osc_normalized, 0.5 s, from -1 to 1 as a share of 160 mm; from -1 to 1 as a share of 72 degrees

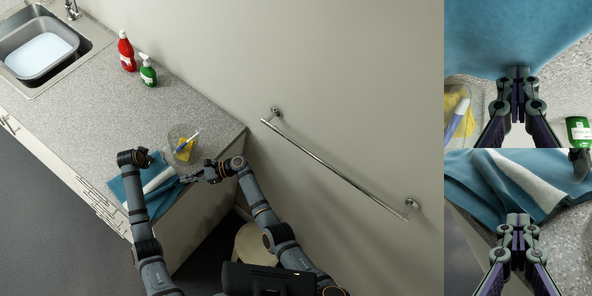R 631 173 24, -2 93 -38, 100 2 0, 0. L 728 306 30, 47 -24 -85, 46 89 0, 0. Camera -105 162 1505, 50 -8 -86, -9 -100 5

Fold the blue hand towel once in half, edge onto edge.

[0.002, -0.001, -0.015, 0.000, 0.000, 0.000, 1.00, 0.003, -0.005, -0.014, 0.000, 0.000, 0.000, 0.99]
